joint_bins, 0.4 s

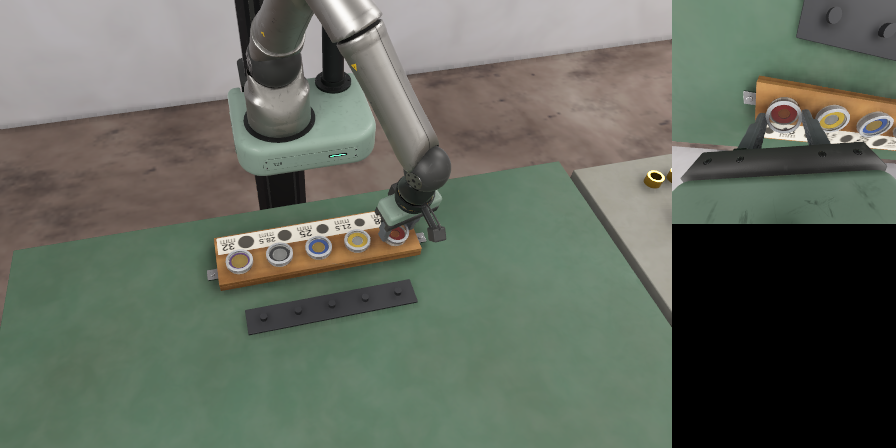R joints -7 31 22 116 -11 50 19, 401 177 49, -24 -7 -97, 28 -96 0, 51. Torso joints 555. Base. Camera 1066 -98 919, -62 14 -77, 22 98 0

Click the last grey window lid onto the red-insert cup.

120 106 120 166 112 63 145 95 128 128 128 128
